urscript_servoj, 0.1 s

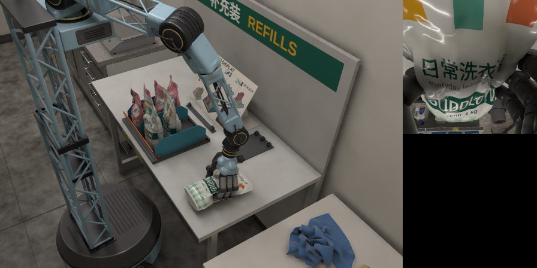R joints 67 91 11 71 -52 38 76, 320 -604 63, -34 -2 -94, -8 -100 5, 80, tips 0 -56 176, 30 52 178, 0 47 179, -30 42 179. Torso joints 989. Camera -361 -1431 1301, 44 61 -66, 81 -59 0
servoj([1.1609, 1.5822, 0.1838, 1.2328, -0.8997, 0.6655, 1.3229])
rq_move(121)
set_thumb([0.000, -0.056, 0.176])
set_index([0.030, 0.052, 0.178])
set_middle([0.000, 0.047, 0.179])
set_ring([-0.030, 0.042, 0.179])
set_torso([0.989])

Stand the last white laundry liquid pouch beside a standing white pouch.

servoj([1.2691, 1.4613, 0.2295, 1.4383, -0.9807, 0.4040, 1.3547])
rq_move(141)
set_thumb([0.000, -0.051, 0.176])
set_index([0.030, 0.051, 0.178])
set_middle([0.000, 0.041, 0.178])
set_ring([-0.030, 0.034, 0.178])
set_torso([0.990])
